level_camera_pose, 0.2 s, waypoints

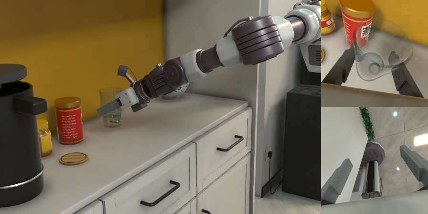R 287 238 1897, 0 100 0, 57 0 82, 104. L -172 384 1270, -77 47 43, 48 0 88, 63. Camera 484, -1 29 96, 100 3 0
R572560724500600500557500582104 L457596568423547543548500588063

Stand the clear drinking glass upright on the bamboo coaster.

L450596555421547540545500589049
